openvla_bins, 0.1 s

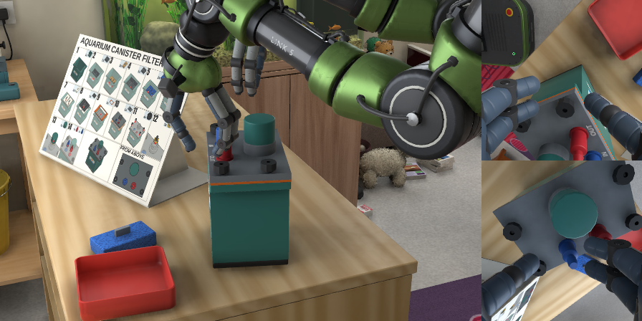R 16 -132 1223, -7 95 31, -28 28 -92, 39, tips 0 -29 145, 12 28 146, -12 28 146. L -54 -27 1090, 15 91 39, -86 -7 50, 39, tips 0 29 146, 12 -27 147, -12 -27 147. Base. Camera 672, -2 -92 -40

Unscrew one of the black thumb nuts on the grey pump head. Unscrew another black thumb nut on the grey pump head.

124 129 127 128 128 127 81 128 128 128 128 128 128 128 128 128 124 130 127 128 128 127 80 128 128 128 128 128 128 128 128 128 127 105 137
